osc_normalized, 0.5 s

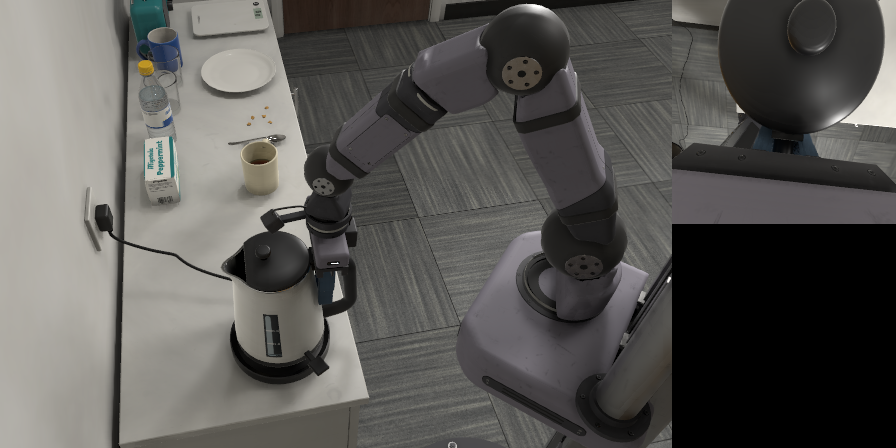R 396 126 141, 3 3 -100, 68 -74 0, 24. Camera 41 641 1007, 36 -56 -75, -83 -55 1

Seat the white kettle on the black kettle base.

[-0.010, 0.019, -0.050, 0.011, -0.003, 0.001, 0.99]
